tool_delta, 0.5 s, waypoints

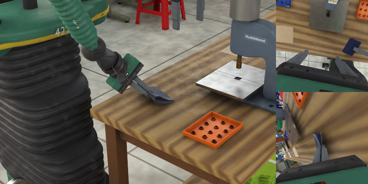R 8 694 1291, 57 74 35, -63 67 -39, 2. L 153 532 1486, 0 100 0, -73 0 -69, 110. Camera 1501, -2 47 88, 100 3 0

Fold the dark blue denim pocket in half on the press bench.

R501500490500500500525 L500500500500500500500
